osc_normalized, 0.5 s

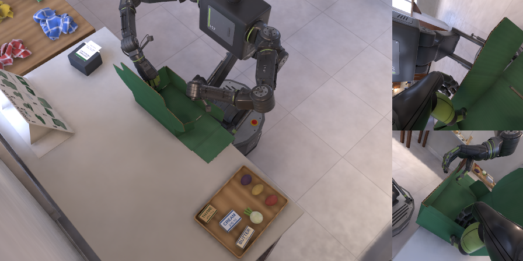R 428 -115 844, 0 2 -100, -2 100 2, 23, tips 15 29 123, 21 66 124, 4 68 124, -13 66 121, -28 68 109. L 329 67 855, 10 -50 -86, 99 2 11, 40, tips 15 -21 124, 21 -76 125, 4 -77 125, -12 -77 121, -28 -79 109. Base. Camera 1149 892 2506, -36 -35 -87, -72 70 1

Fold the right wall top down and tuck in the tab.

[0.000, 0.000, 0.000, 0.000, 0.000, 0.000, 0.83, 0.000, 0.000, 0.000, 0.000, 0.000, 0.000, 0.000, 0.000, 0.000, 0.000, 0.000, 0.000, 0.000, 0.000, 0.000, 0.002, -0.009, -0.016, 0.011, -0.007, -0.005, 0.51, -0.002, -0.045, 0.002, 0.000, 0.076, 0.000, 0.000, 0.072, 0.000, 0.004, 0.070, 0.000, 0.005, 0.079, 0.000, 0.000, 0.000, 0.000]
